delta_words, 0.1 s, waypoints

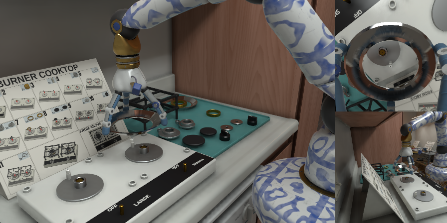R -101 324 772, 1 100 0, -98 1 21, 142, tips 0 -88 142, 76 44 143, -75 43 144. Base. Camera 472, -1 36 93, 100 2 0

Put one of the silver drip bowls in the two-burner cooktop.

R left 73 up 6 near 105 cw 1t500506502i491495504m507496503 B500500500
